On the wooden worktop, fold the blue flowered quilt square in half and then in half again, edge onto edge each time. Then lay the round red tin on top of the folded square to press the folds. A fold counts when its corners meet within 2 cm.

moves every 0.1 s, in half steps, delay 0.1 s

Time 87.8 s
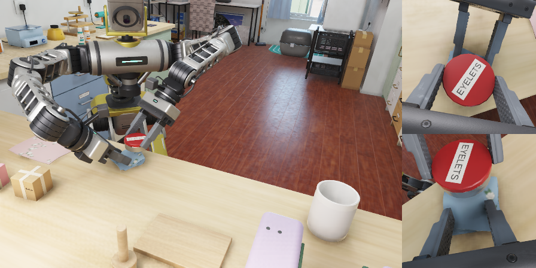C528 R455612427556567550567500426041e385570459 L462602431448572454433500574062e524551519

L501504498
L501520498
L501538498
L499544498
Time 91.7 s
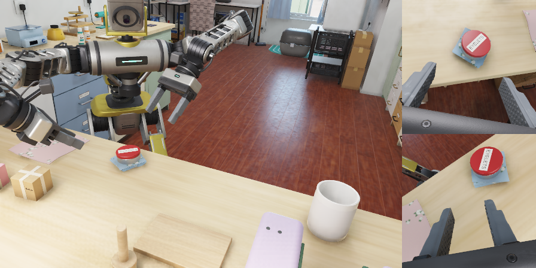C528 R430596417555567550567500426040e383566459 L477589444454572448425500567082e535540536

L499502498500500500500
hold
hold
L500500500
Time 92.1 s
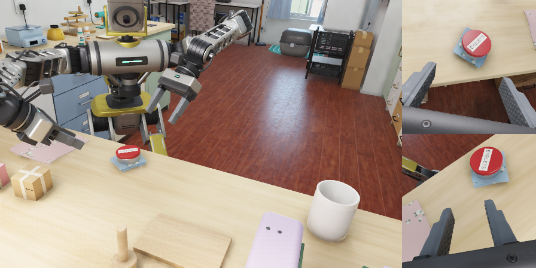C528 R430596417555567550567500426040e383566459 L477589443454572448425500567082e535540536

hold
hold
hold
hold
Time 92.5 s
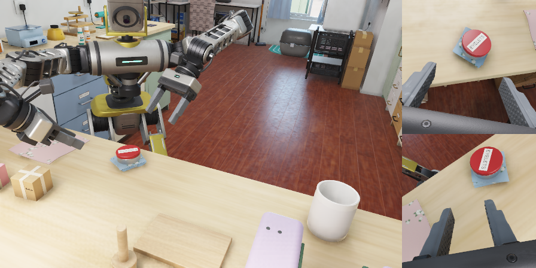C528 R430596417555567550567500426040e383566459 L477589443454572448425500567082e535540536

done
